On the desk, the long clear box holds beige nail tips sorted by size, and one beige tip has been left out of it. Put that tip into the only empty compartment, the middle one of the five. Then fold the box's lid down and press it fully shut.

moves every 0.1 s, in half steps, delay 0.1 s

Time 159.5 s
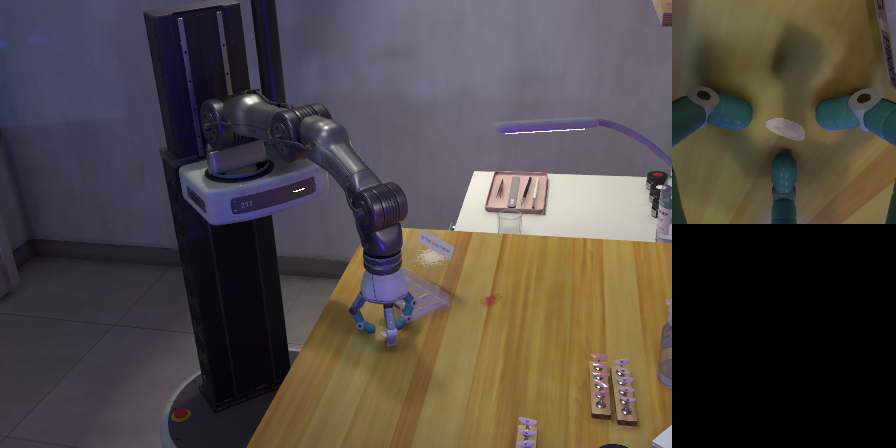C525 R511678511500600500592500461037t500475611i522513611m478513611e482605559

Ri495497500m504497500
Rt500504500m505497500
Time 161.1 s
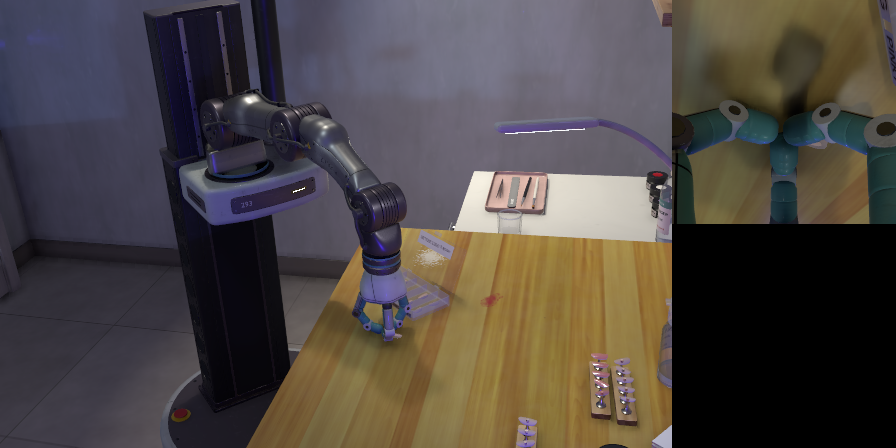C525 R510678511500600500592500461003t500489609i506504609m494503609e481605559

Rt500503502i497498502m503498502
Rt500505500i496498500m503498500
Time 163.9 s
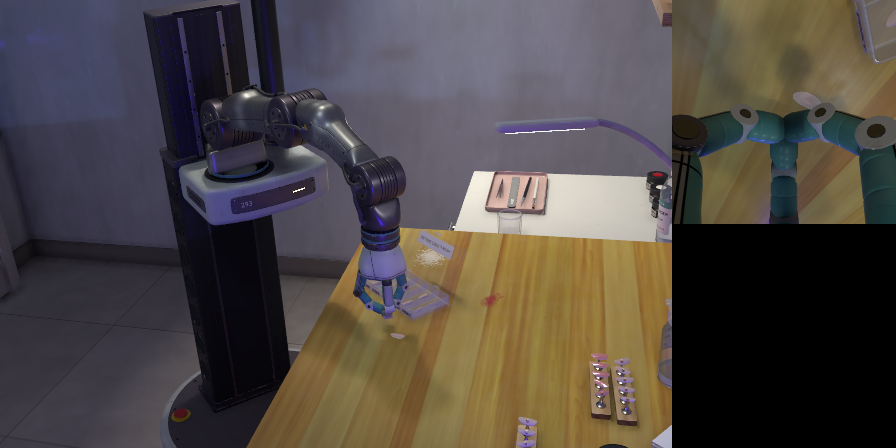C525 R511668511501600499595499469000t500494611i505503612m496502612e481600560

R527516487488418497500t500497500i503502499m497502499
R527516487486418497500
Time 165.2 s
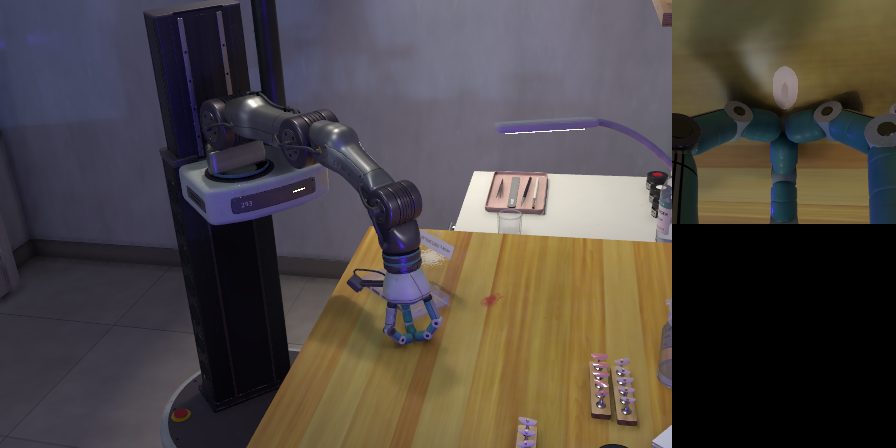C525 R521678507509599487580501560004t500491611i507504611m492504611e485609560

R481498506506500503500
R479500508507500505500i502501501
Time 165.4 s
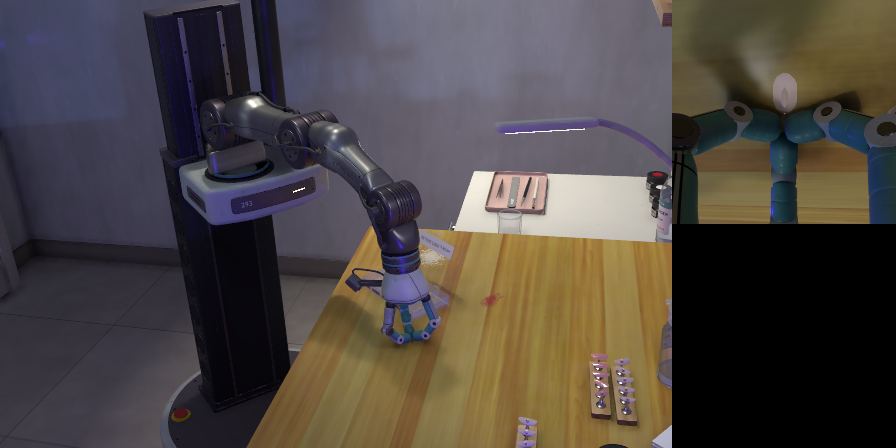C525 R520678507507599489580501560004t500491611i507504611m492504611e484609560

R477500510509500505500
R475500511509500505500
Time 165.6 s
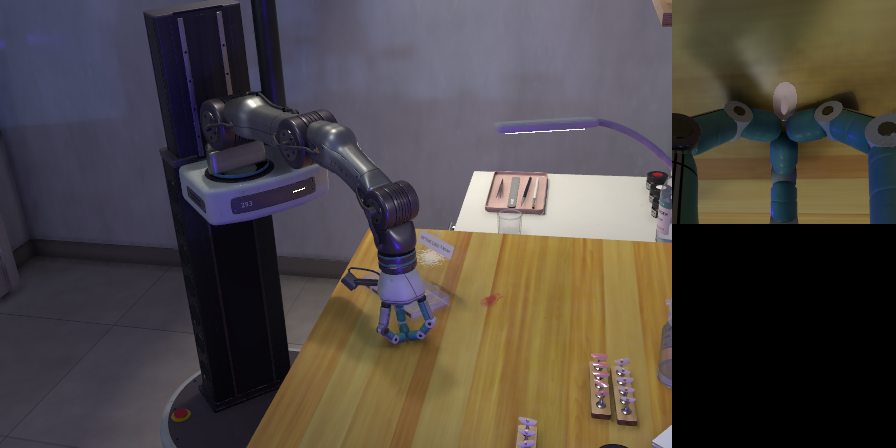C525 R518678508506599491580501560004t500491611i508504611m492504611e484608559

R475498511509500505500
R477500510509500505500
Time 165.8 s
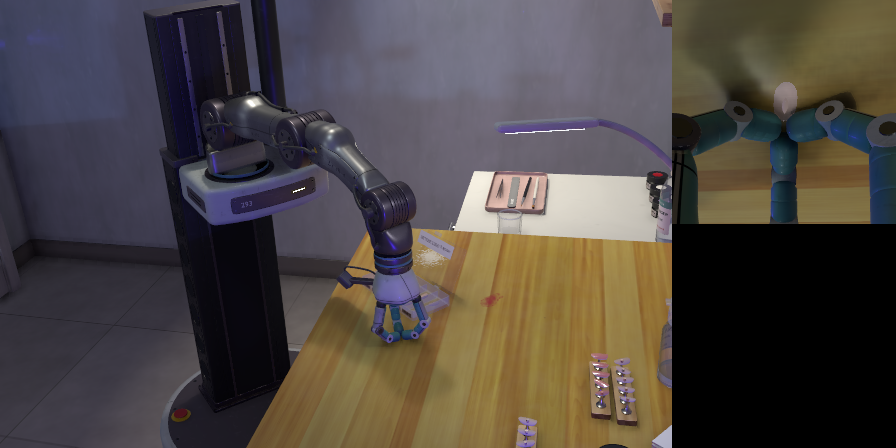C525 R516678509503600495580501560005t500491611i508505611m492504611e483608559

R483500508
R488496505502502502500t500497500i502501500m497502500
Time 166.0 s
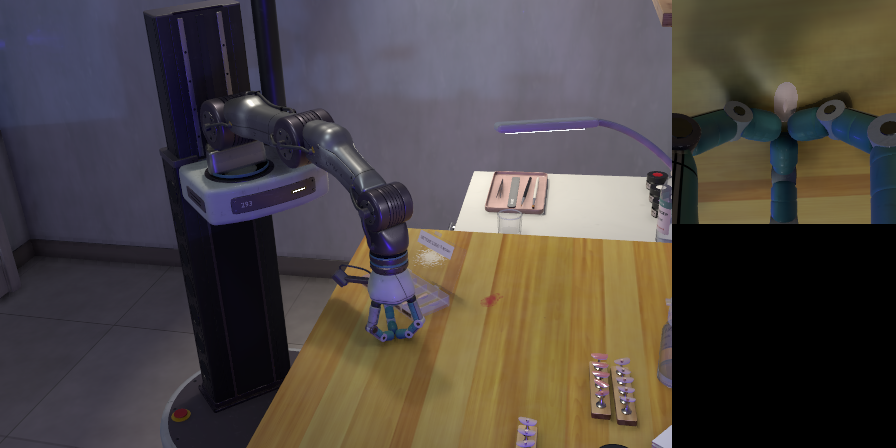C525 R513678510501600498580500560005t500491611i509505611m492504611e483608559

R492480503502518500500i503502500
R494466501500538500500t500495500i505503500m495503500
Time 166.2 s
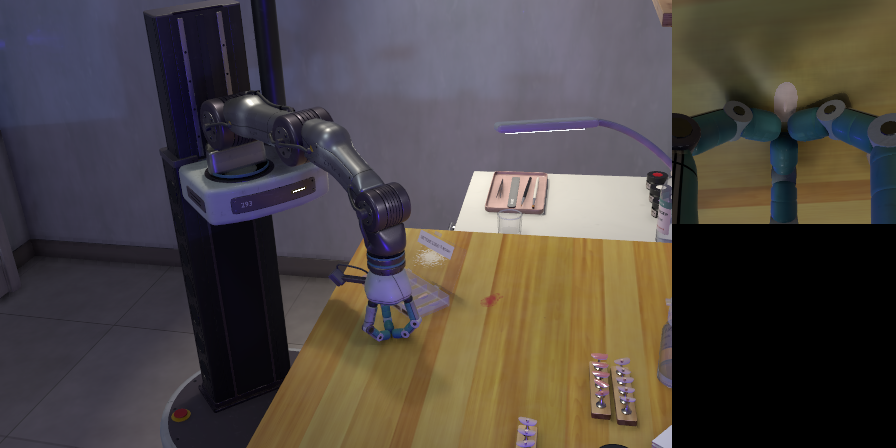C525 R512678511501600499580500560006t500490611i509505611m492505611e482607559

R492468503500560500500t500495500i505503500m495503500
R487478507502576500500t500495500m495503500
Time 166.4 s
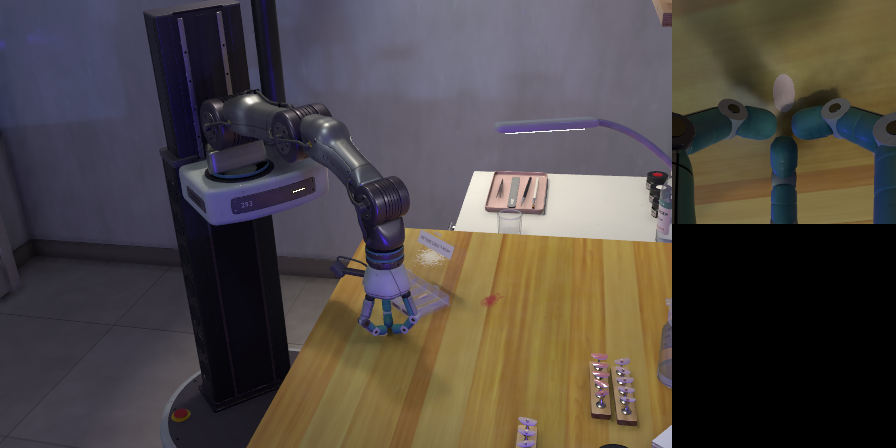C525 R512674510501600499587500549012t500487611i511506611m489506611e482604559

R485484508502582500500t500493500i506503500m494504500
R485484506502584500500t500495500i504502500
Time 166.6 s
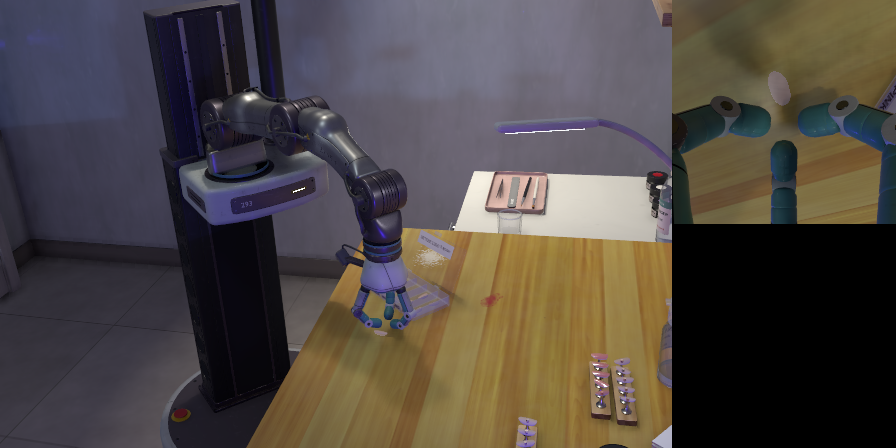C525 R511673511501600499595500530017t500485611i514508611m487507611e481601559

R485486506502578500500t500492501i507504500m493504500
R487488507502566500500t500495500m495503500
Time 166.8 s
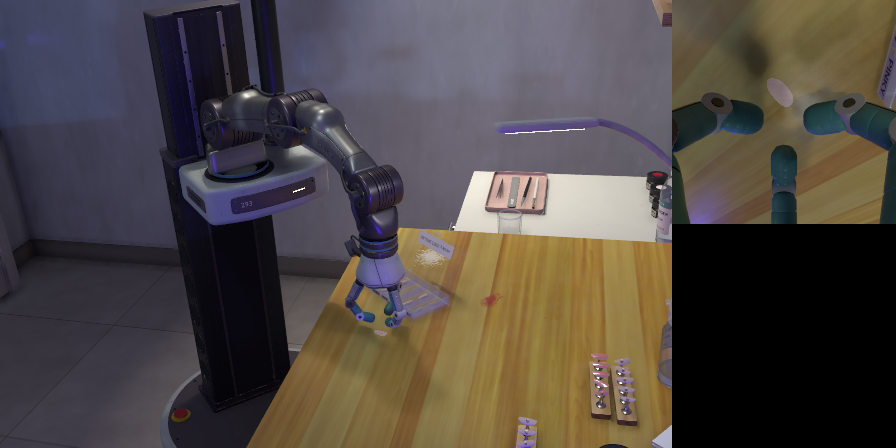C525 R510671511500600499600500500024t500481611i516509611m484509611e480598559

R490492505500540500500
hold
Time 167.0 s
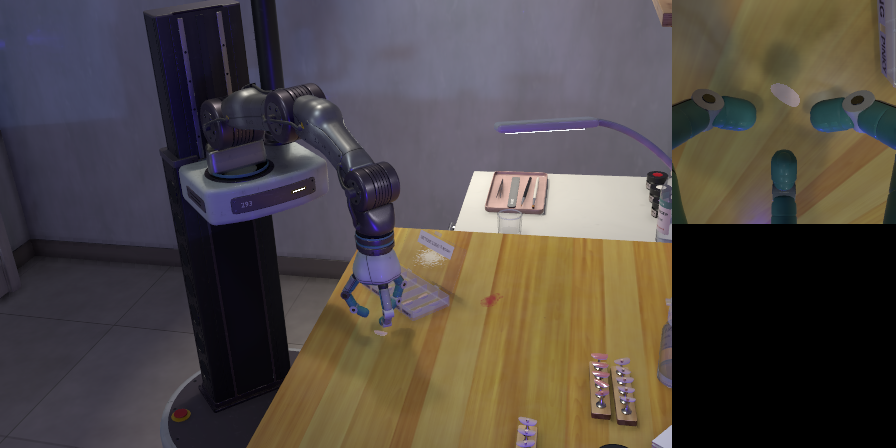C525 R508669512500600500594500467034t500476612i520512611m479512611e480596560

R498498500500502500500
R498498500
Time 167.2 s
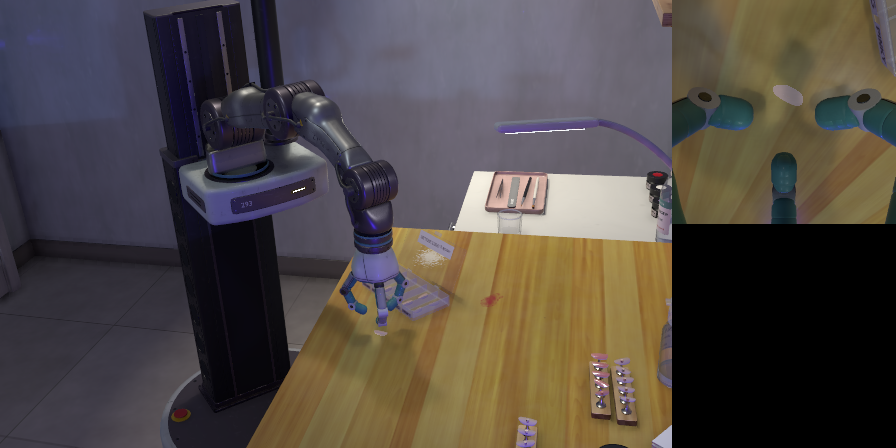C525 R508669512500600500592500461037t500475611i522513611m478513611e479595560

hold
R498502500500502500500
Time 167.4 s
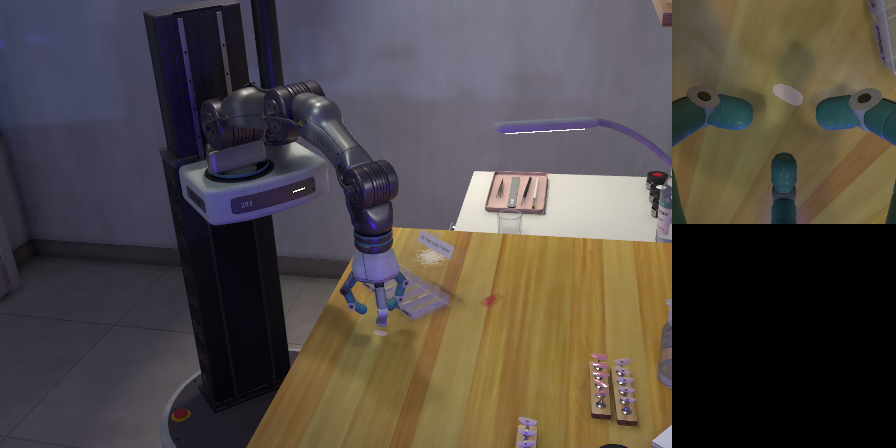C525 R508669512500600500592500461037t500475611i522513611m478513611e480596560

R498516500500508500500
R498530500500514500500
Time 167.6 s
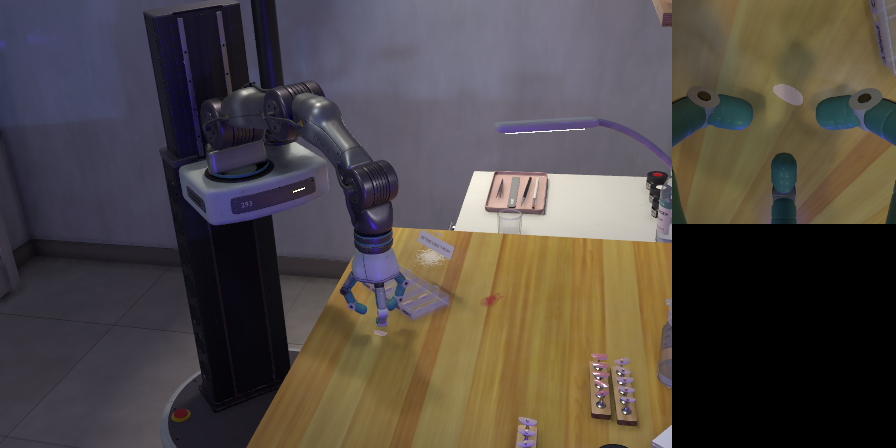C525 R508669512500600500592500460037t500475611i522513611m478513611e480596560

R498534500500512500500
R500528500500508500500
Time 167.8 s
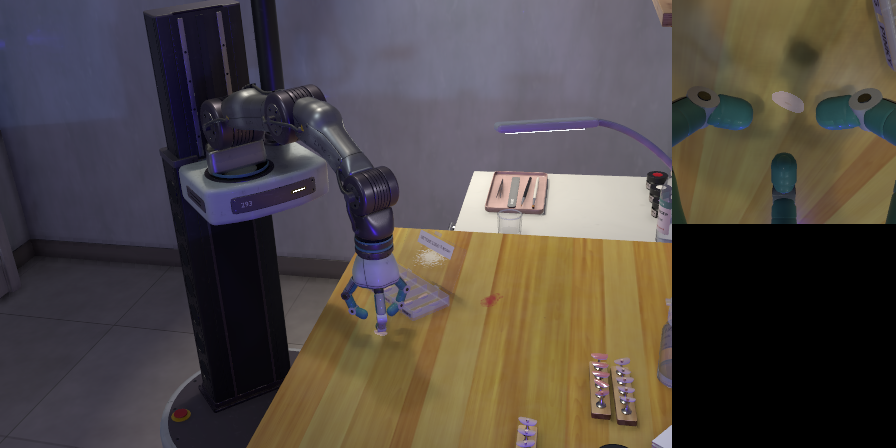C525 R508673512500600500590500456037t500475611i522513611m478513611e480598559

R498522502
R498516502
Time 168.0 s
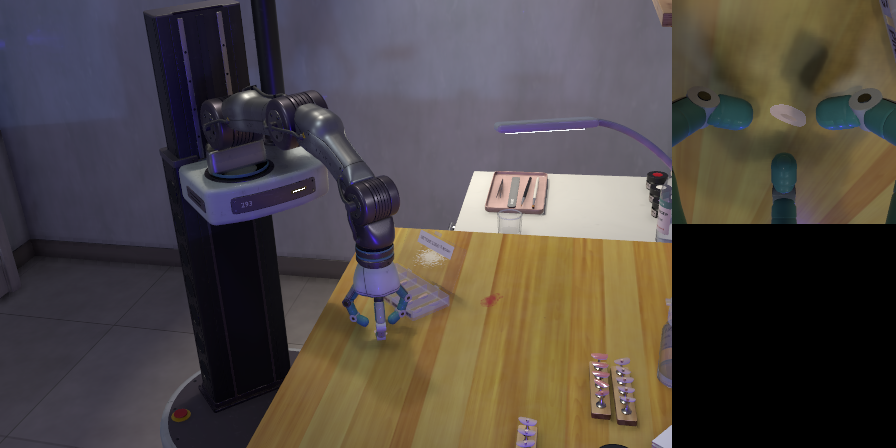C525 R508676512500600500588500453037t500475611i522513611m478513611e480600559

R498510502
R498502500
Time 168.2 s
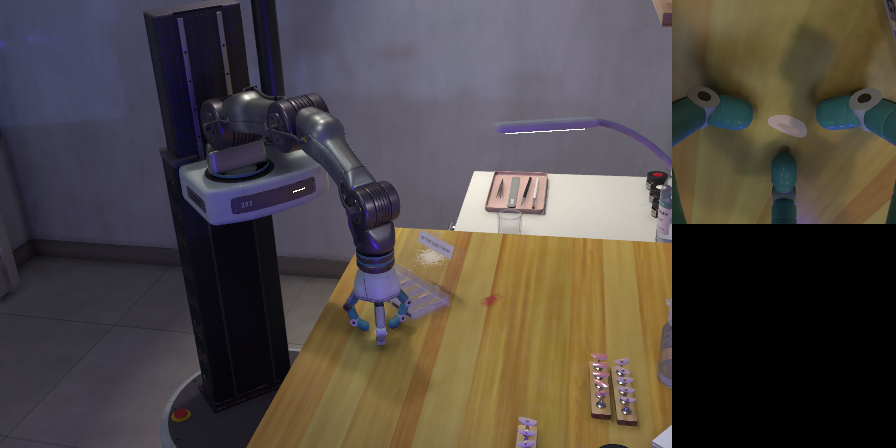C525 R508678512500600500588500453037t500475611i522513611m478513611e480601559

hold
hold
Rt500506500i496498500m504498500
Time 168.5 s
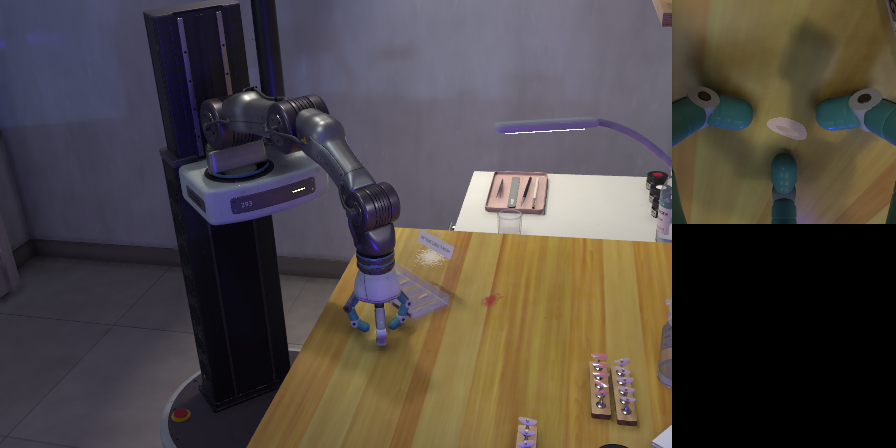C525 R508678512500600500588500453037t500475611i522513611m478513611e480601559

hold
Ri496498500
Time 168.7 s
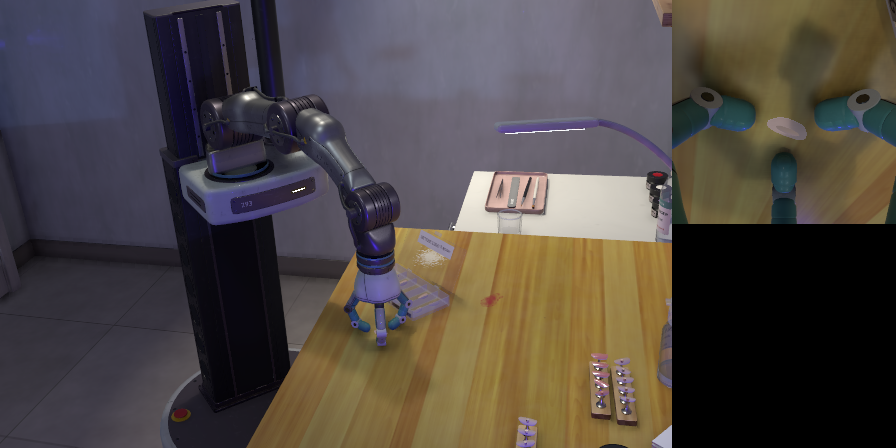C525 R508678512500600500588500453033t500478611i520512611m480512611e480601559

Rt500502500i496498500m504498500
Rt500502500i496498500
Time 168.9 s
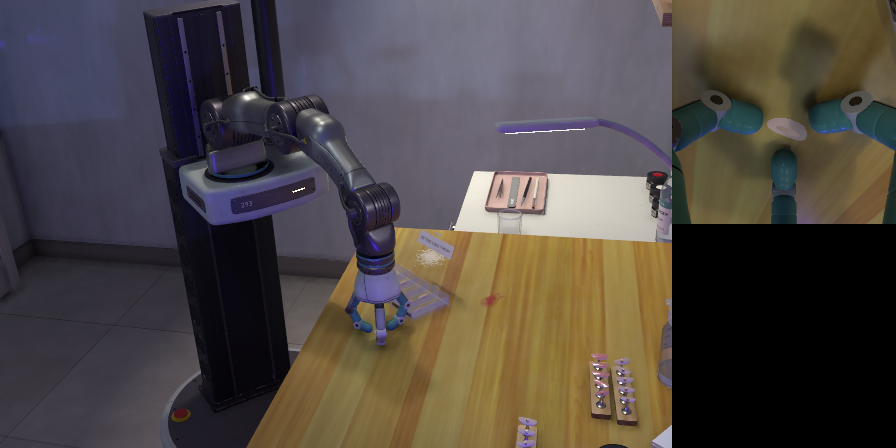C525 R508678512500600500588500453028t500480611i519511611m482511611e480601559

Rt500502500i496498500m504498500
Rt500503500i496498500m504498500
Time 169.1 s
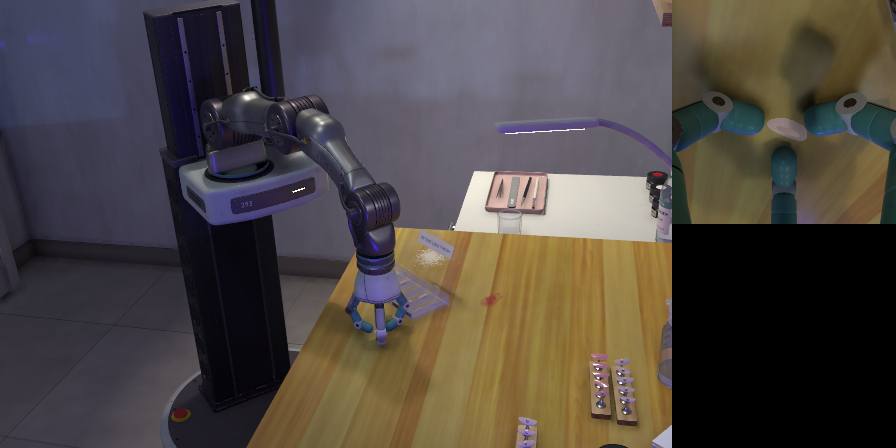C525 R508678512500600500588500453025t500481611i516510611m483510610e480601559

Rt500503501i496498501m504498501
Rt500503501i496498501m504498501
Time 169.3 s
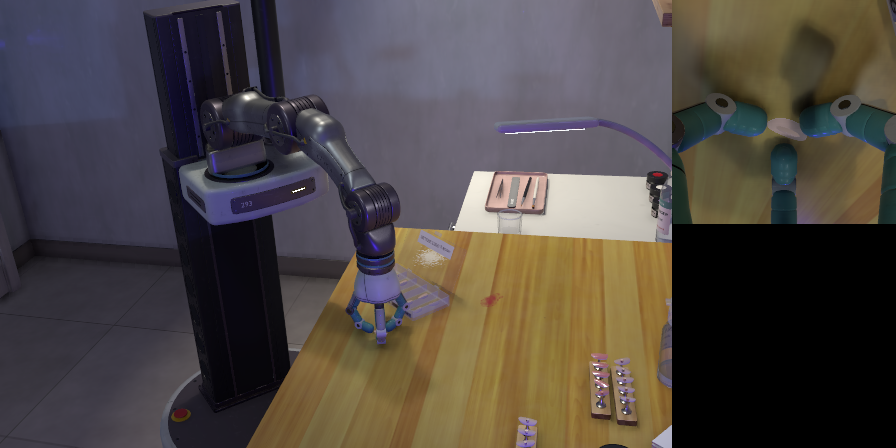C525 R508678512500600500588500453020t500483611i514508611m486508610e480601559

Rt500504500i496498500m504498500
Rt500504500i496497500m504498500
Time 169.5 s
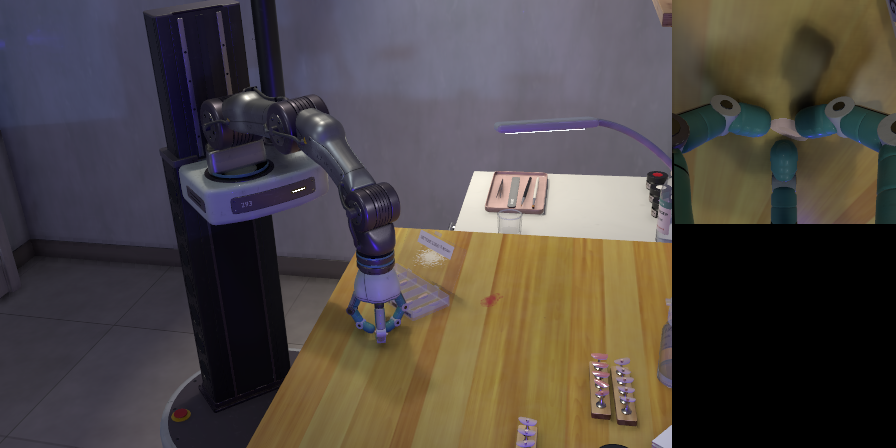C525 R508678512500600500588500453016t500485611i512507611m488507611e480601559

Rt500504500i499500500m501500500
Rt500500499i497498498m503498498
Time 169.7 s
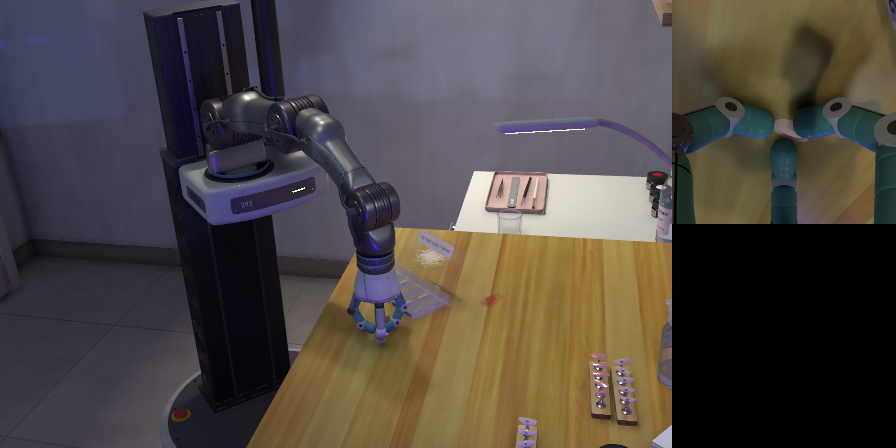C525 R508678512500600500588500453013t500487612i511506612m489507612e480601559

R498500500t500502498i494497496m506497496
R498494500t500501498
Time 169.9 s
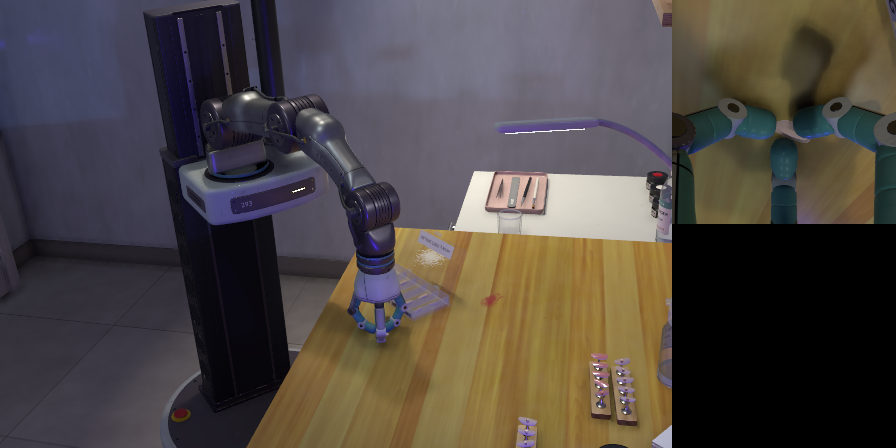C525 R508678512500600500588500453012t500488611i511506612m489507611e480601559

R498486500
R498480500
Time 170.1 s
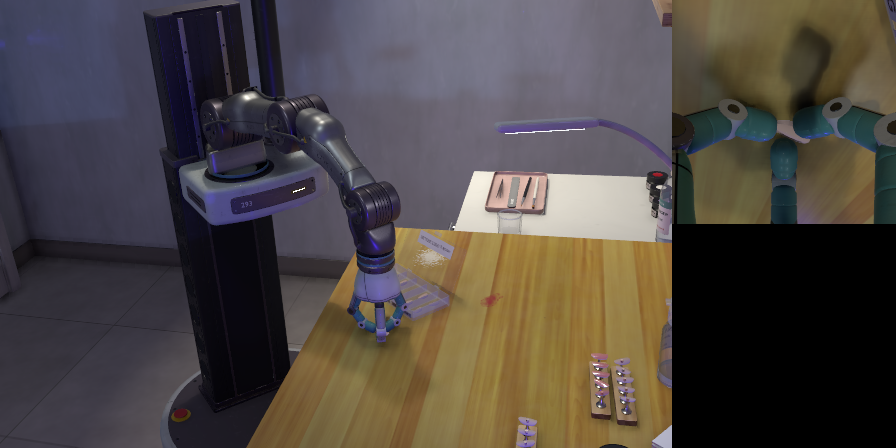C525 R508678512500600500588500453012t500488610i511506612m489507611e480601559

R496476502
R498472502i494497496m506497496
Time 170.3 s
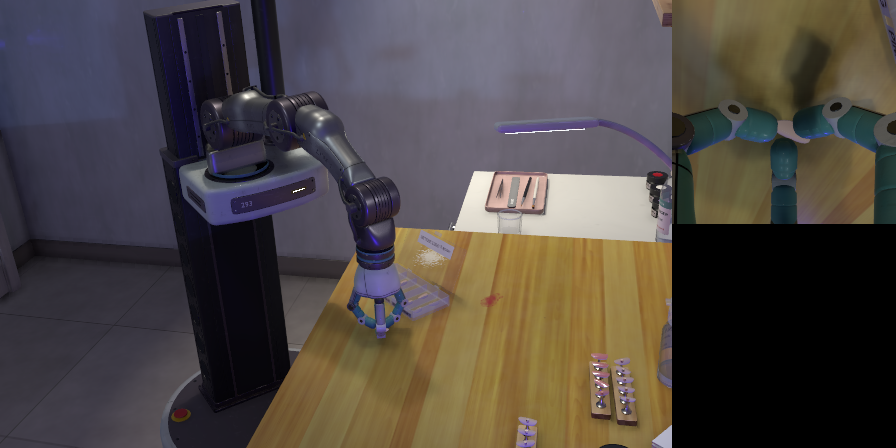C525 R508676512500600500588500453011t500489610i511506612m489507611e480600559

R498468500i495497496
R498466500
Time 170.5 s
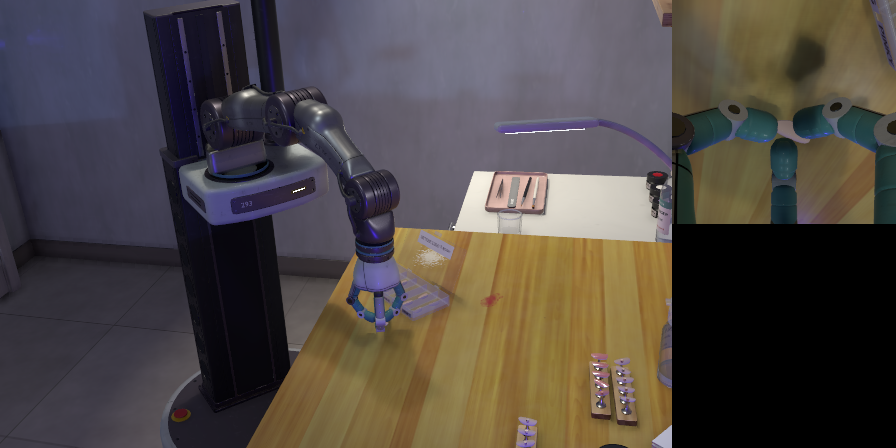C525 R508672512500600500588500453011t500489610i511506611m489507611e480598559

R496472500
hold
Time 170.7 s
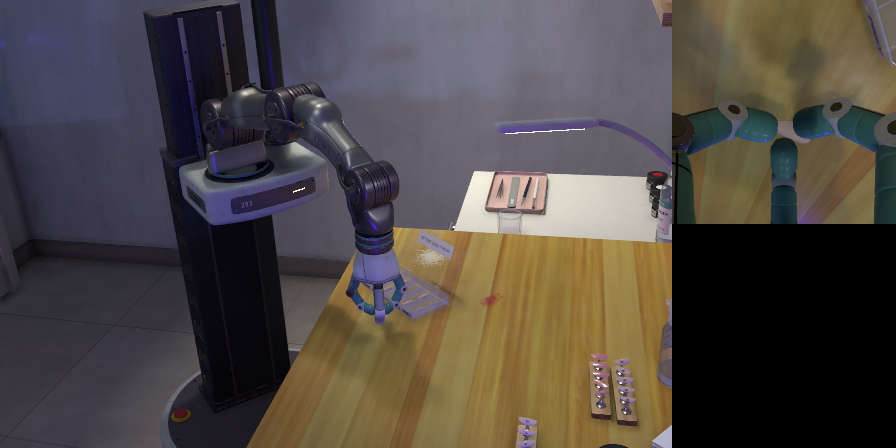C525 R508669512500600500588500453011t500489610i511506611m489507611e480596560

hold
hold
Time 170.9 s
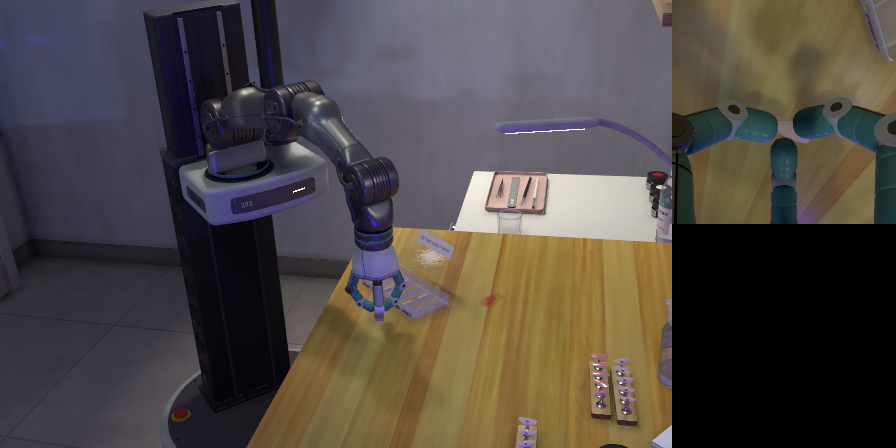C525 R508668512500600500588500453011t500489610i511506611m489507611e480596560

R506494515500484500500
R511490531500468500500
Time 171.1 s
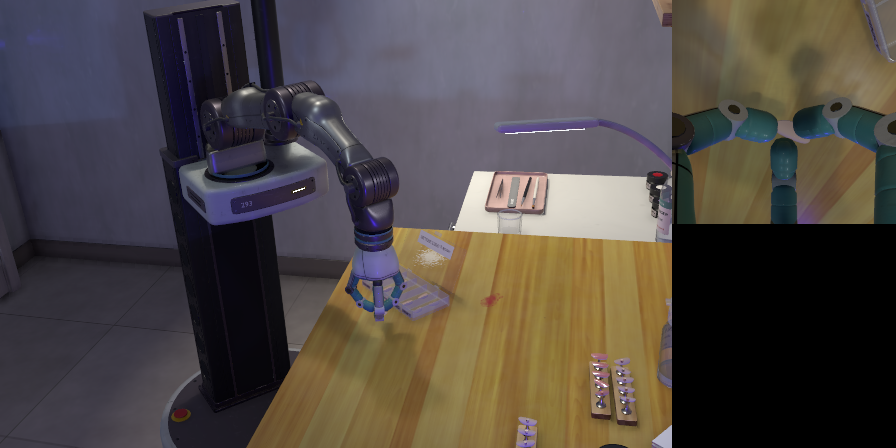C525 R508668512500600500588500453011t500489610i511506611m489507611e480596560

R515488543500458500500
R517488548500450500500
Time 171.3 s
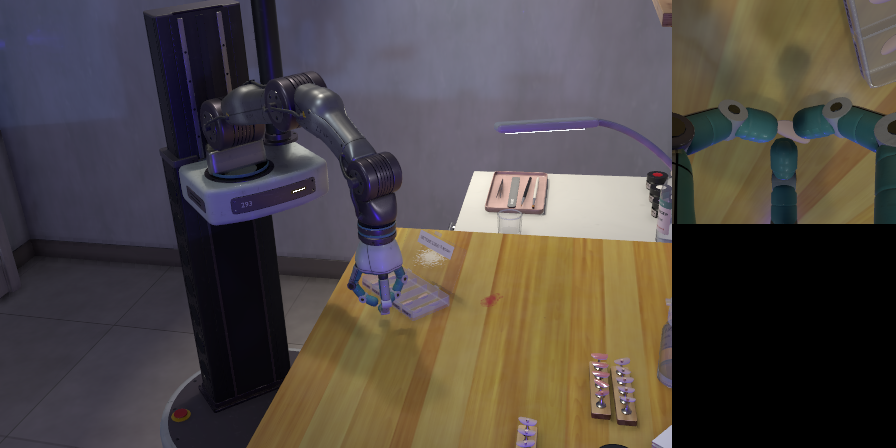C525 R510667516500600500594500467011t500489610i511506611m489507611e480592562

R519488550500446500500
R520488552500446500500
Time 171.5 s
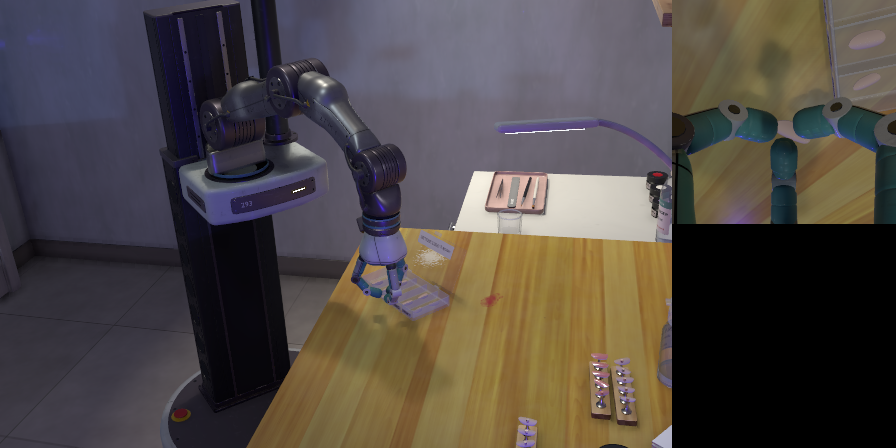C525 R512666522500600500599500486011t500489610i511506611m489507611e481587565

R520492552500446500500
R517494550502446500500
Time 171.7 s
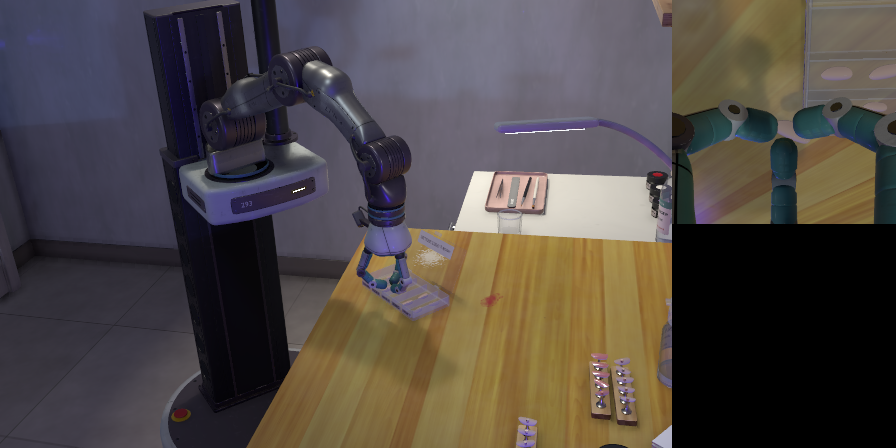C525 R514665526500600500600500501011t500489610i511506611m489507611e483583568

R517498548502448500500
R517500546500450500500
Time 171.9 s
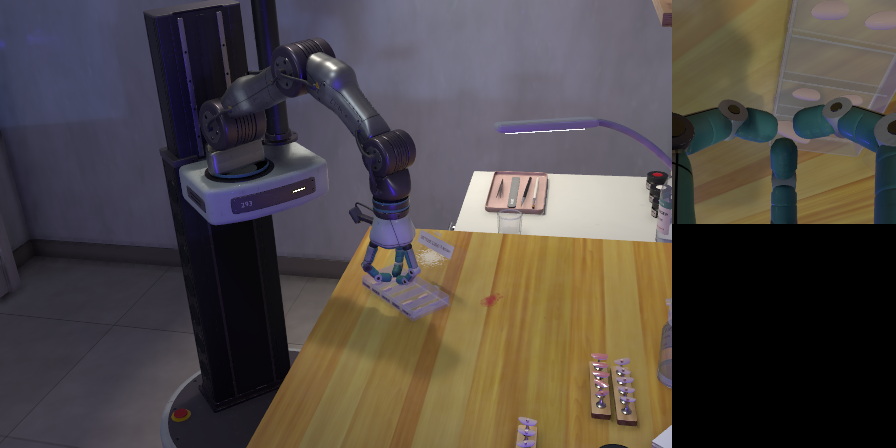C525 R517664533500600500597500526011t500489610i511506611m489507611e484581571

R514500541500458500500
R511498531500468500500
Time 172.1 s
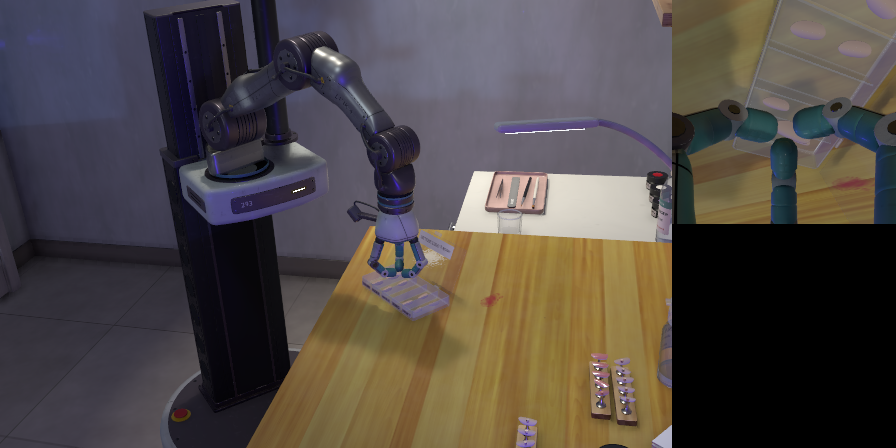C525 R518665536500600500592500539011t500489610i511506611m489507611e485578574

R506498517500482500500
hold
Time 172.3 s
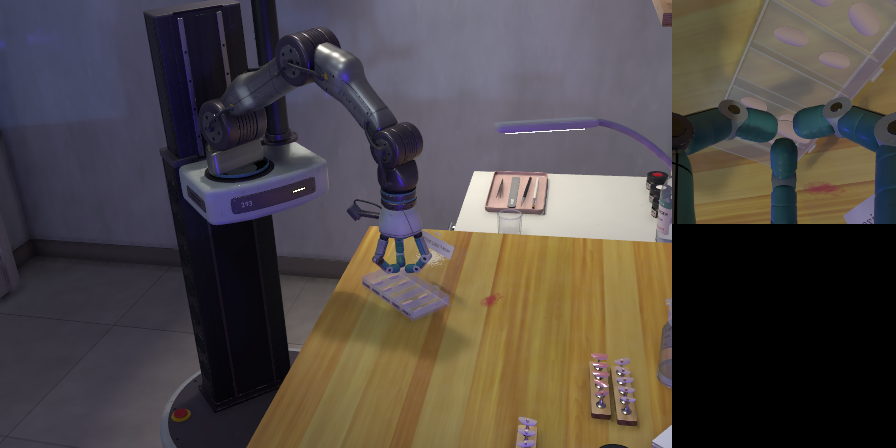C525 R520664540500600500586500551011t500489610i511506611m489507611e486577575

hold
hold
R496514500
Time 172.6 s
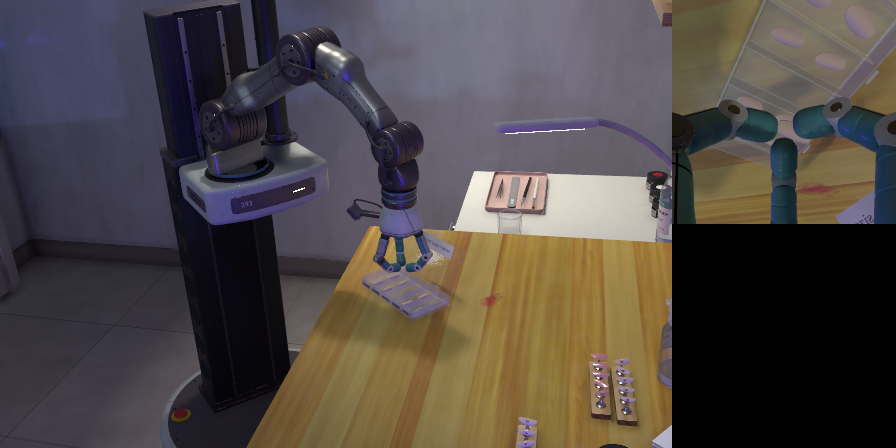C525 R520664541500600500585500553011t500489610i511506611m489507611e486577576

R496528500
R498532498502498500500
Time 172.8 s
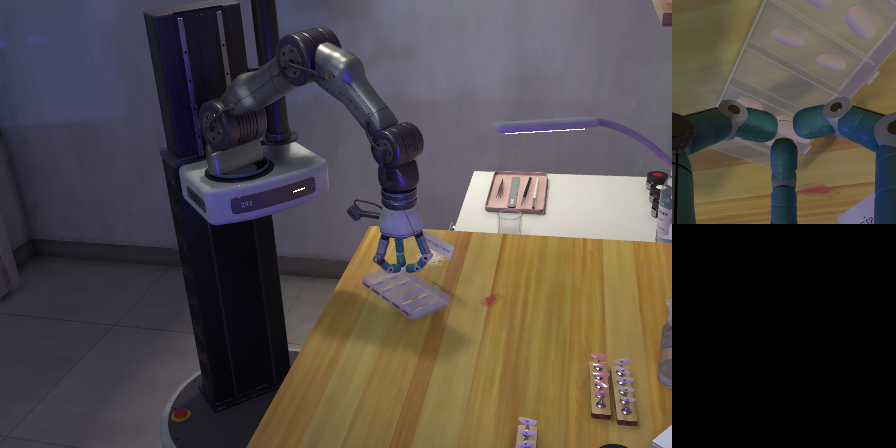C525 R520666541500600500585500553011t500489610i511506611m489507611e486578576

R498526498
R498522500500500500500
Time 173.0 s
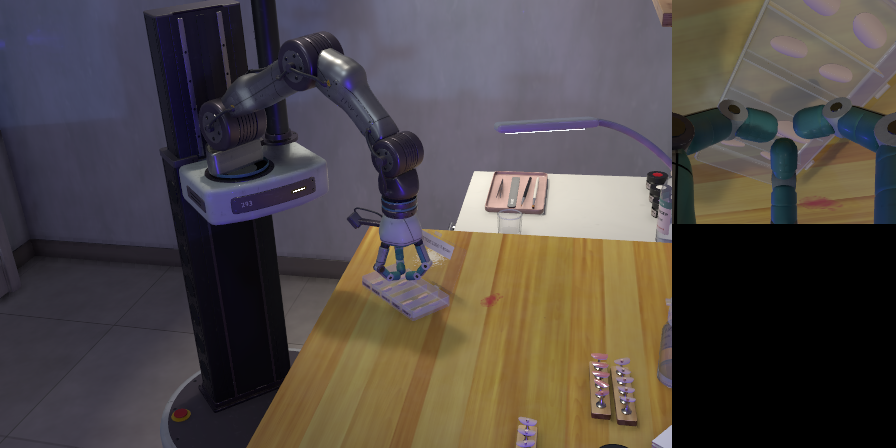C525 R520669540500600500585500553011t500489610i511506611m489507611e487580575

R498516500
hold
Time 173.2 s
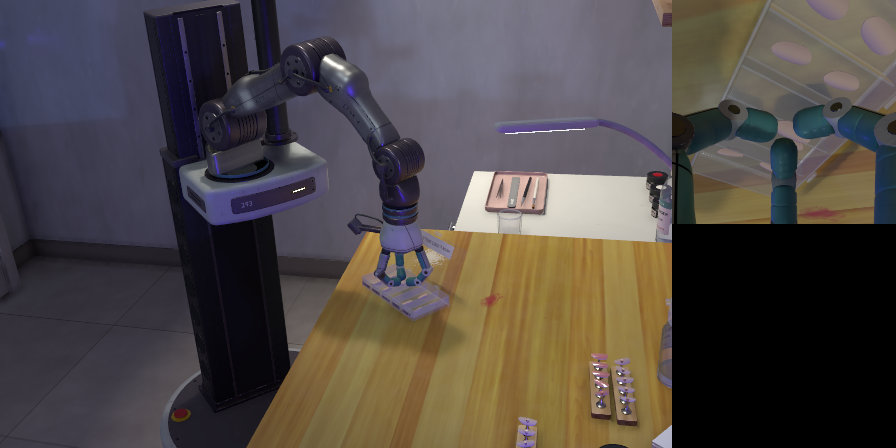C525 R520672540499600500585500553011t500489610i511506611m489507611e488581574

hold
hold
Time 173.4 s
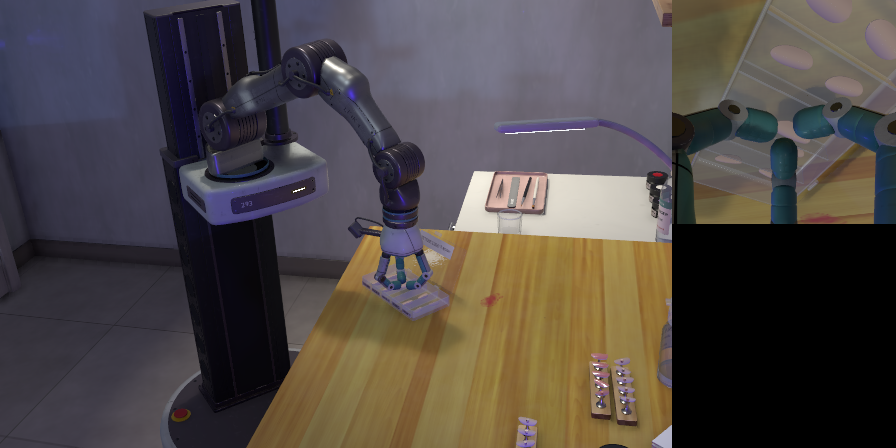C525 R520673540499600500585500553011t500489610i511506611m489507611e488582574

Ri495497497m505497497
Rt500499500i498499498m502499498
Rt500497501i501500499m500500499
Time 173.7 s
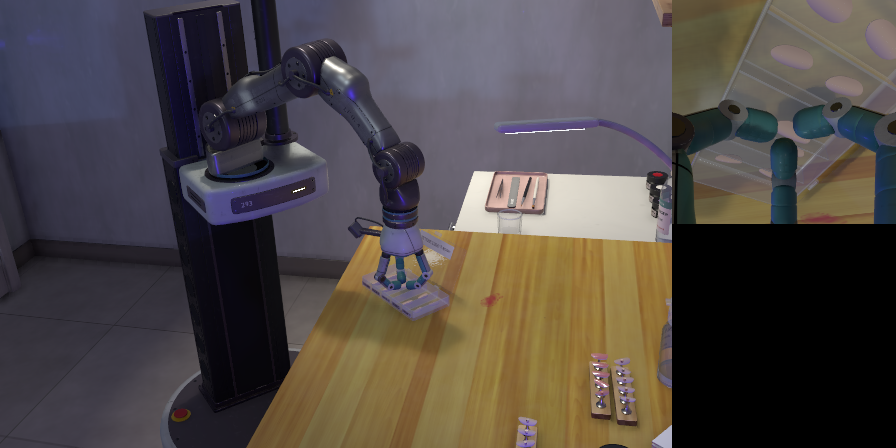C525 R520673540500600500585500553011t500489610i511506611m489507611e488582574

Rt500497502i502501500m499501500
hold
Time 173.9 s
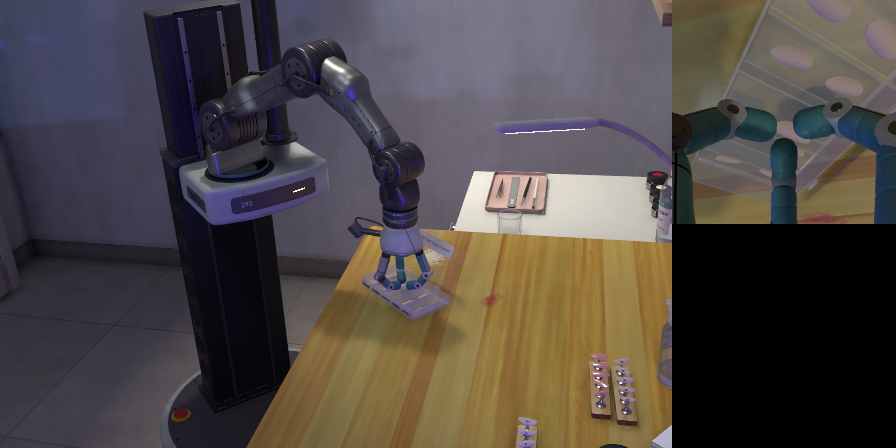C525 R520673540500600500585500553012t500488610i511506611m489507611e488582574

hold
Rt500497500i503502500m497502500
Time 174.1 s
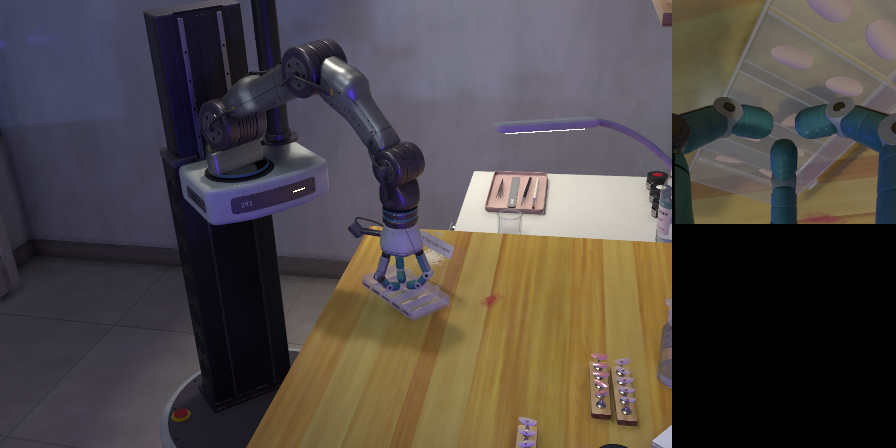C525 R520673540500600500585500553014t500486611i512507611m488507611e488582574

Ri502501500
hold
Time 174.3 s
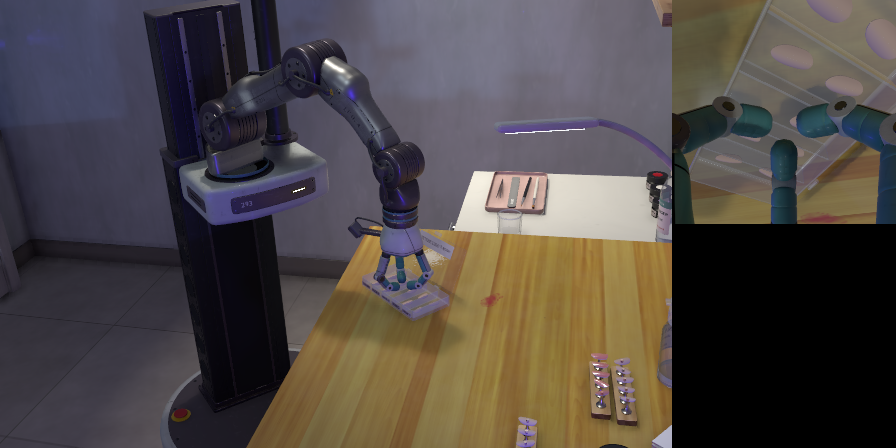C525 R520673540500600500585500553017t500485611i513508611m487507611e488582574

hold
Rt500495500i505503500m495503500
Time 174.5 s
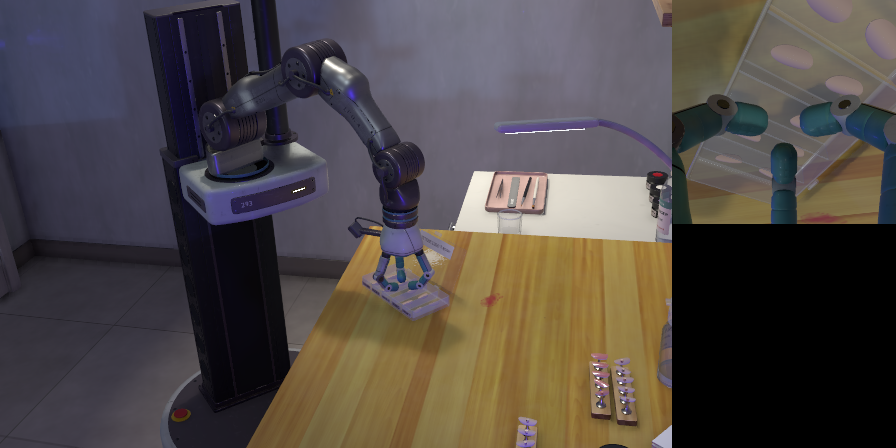C525 R520673540500600500585500553020t500483611i514508611m485509611e488582574

Rt500495500
hold
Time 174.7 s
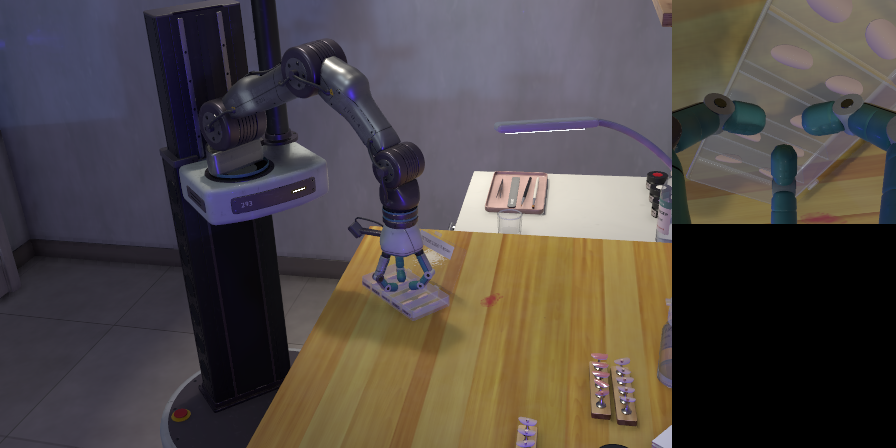C525 R520673540500600500585500553025t500481611i517510611m483510611e488582574

hold
hold
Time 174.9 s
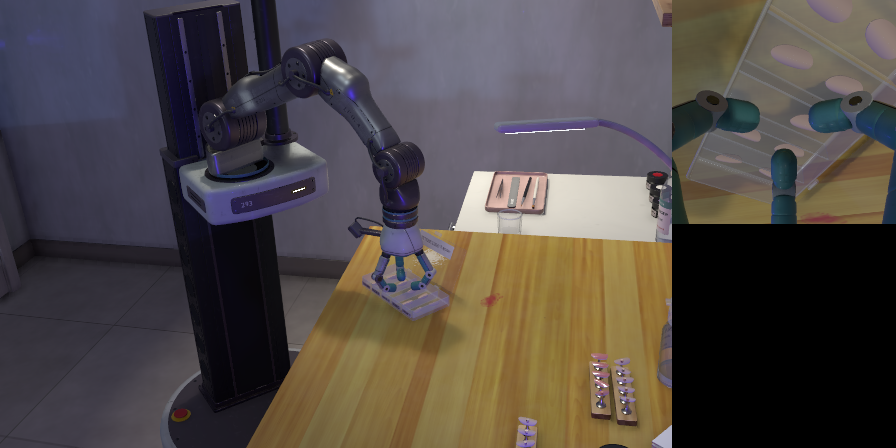C525 R520673540500600500585500553031t500478611i519511611m481511611e488582574

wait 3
R498470502t500497500i502501500m498501500
R498438502498506498500t500494500i504503500m496502500
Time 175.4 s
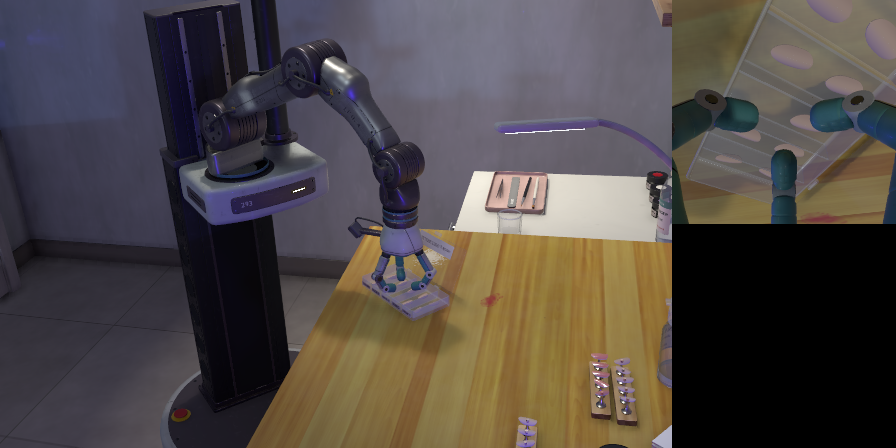C525 R520673540500600500585500553031t500478611i519511611m480511611e488582574

R504418502495524494500t500495500m496502500
R510412503493542491500t500496500i504502500m496502500
